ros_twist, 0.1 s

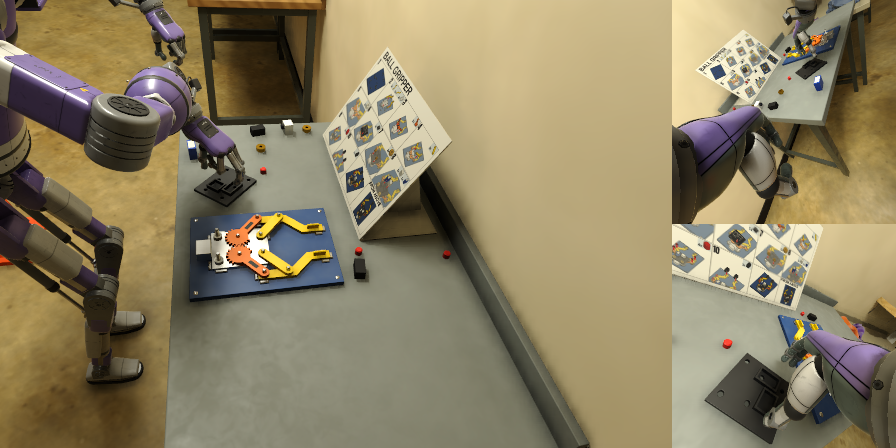R 442 -129 903, 0 0 -100, 78 -63 0, 80, tips 15 -1 124, 24 94 125, 6 94 125, -10 40 66. L 327 311 957, -1 0 -100, -70 72 1, 17, tips 17 -25 107, 17 -69 108, 6 -44 74, -10 -40 66. Base. Camera 454 -982 1575, 23 68 -70, 97 -22 10

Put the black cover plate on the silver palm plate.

right_twist: {linear: {x: -0.005, y: 0.013, z: -0.023}, angular: {x: 0.01, y: 0.00, z: -0.18}}
right_gripper: {position: 0.080}
right_thumb: {thumb_x: 0.000, thumb_y: 0.000, thumb_z: 0.000}
right_index: {index_x: 0.000, index_y: 0.000, index_z: 0.000}
right_middle: {middle_x: 0.000, middle_y: 0.000, middle_z: 0.000}
right_ring: {ring_x: 0.000, ring_y: 0.000, ring_z: 0.000}
left_twist: {linear: {x: 0.000, y: 0.000, z: 0.000}, angular: {x: 0.00, y: 0.00, z: 0.00}}
left_gripper: {position: 0.017}
left_thumb: {thumb_x: 0.000, thumb_y: 0.000, thumb_z: 0.000}
left_index: {index_x: 0.000, index_y: 0.000, index_z: 0.000}
left_middle: {middle_x: 0.000, middle_y: 0.000, middle_z: 0.000}
left_ring: {ring_x: 0.000, ring_y: 0.000, ring_z: 0.000}
cmd_vel: {linear: {x: 0.000, y: 0.000}, angular: {z: 0.00}}
